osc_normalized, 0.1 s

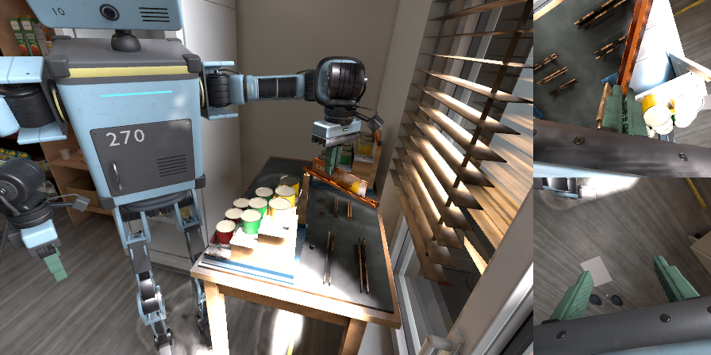R 298 -247 108, 0 1 -100, 97 25 0, 77. L 462 377 274, 1 -1 -100, 9 -100 1, 3. Base. Camera 891 -49 551, -77 44 -46, 48 87 2

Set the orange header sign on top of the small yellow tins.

[0.000, 0.000, 0.000, 0.000, 0.000, 0.000, -0.40, -0.057, -0.017, 0.004, 0.000, -0.004, -0.219, 0.99, 0.000, 0.000, 0.000]
